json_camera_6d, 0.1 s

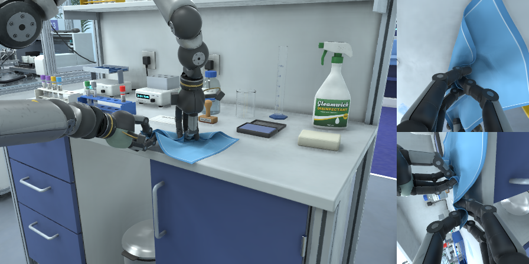R -135 9 879, 52 15 84, -26 96 -1, 0, tips 0 -3 145, 23 -3 144, 0 13 149, -23 -4 144. L -28 9 915, -7 86 51, 27 51 -82, 0, tips 0 0 143, 23 7 143, 0 -14 150, -23 4 144. Camera 1176, 0 -95 -31
{"right": {"position": [-0.135, 0.009, 0.879], "rotation": [0.812, 0.217, -0.542, -0.263, 0.965, -0.007], "gripper": 0.000, "thumb": [0.000, -0.003, 0.145], "index": [0.023, -0.003, 0.144], "middle": [0.000, 0.013, 0.149], "ring": [-0.023, -0.004, 0.144]}, "left": {"position": [-0.028, 0.009, 0.915], "rotation": [0.960, -0.084, 0.268, 0.273, 0.506, -0.818], "gripper": 0.000, "thumb": [0.000, 0.000, 0.143], "index": [0.023, 0.007, 0.143], "middle": [0.000, -0.014, 0.150], "ring": [-0.023, 0.004, 0.144]}}

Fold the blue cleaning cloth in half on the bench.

{"right": {"position": [-0.135, 0.005, 0.877], "rotation": [0.779, 0.321, -0.539, -0.348, 0.936, 0.054], "gripper": 0.000, "thumb": [0.000, 0.010, 0.139], "index": [0.023, -0.003, 0.144], "middle": [0.000, -0.004, 0.143], "ring": [-0.023, -0.004, 0.144]}, "left": {"position": [-0.032, -0.016, 0.922], "rotation": [0.925, -0.122, 0.359, 0.377, 0.393, -0.838], "gripper": 0.000, "thumb": [0.000, -0.010, 0.138], "index": [0.023, 0.007, 0.144], "middle": [0.000, 0.003, 0.144], "ring": [-0.023, 0.004, 0.144]}}
